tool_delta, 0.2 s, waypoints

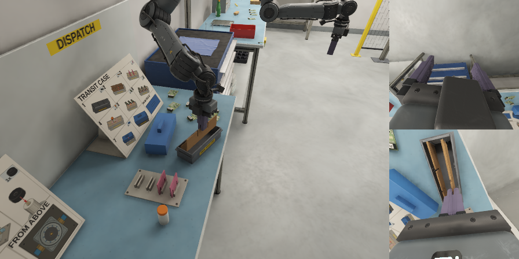R 27 577 720, 0 100 0, 80 0 -61, 3. L 742 490 1275, 0 100 0, -51 0 -86, 94. Base. Camera 708, 0 64 77, 100 1 0

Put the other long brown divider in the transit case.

R511499504500500500497 L500500500 B500500500
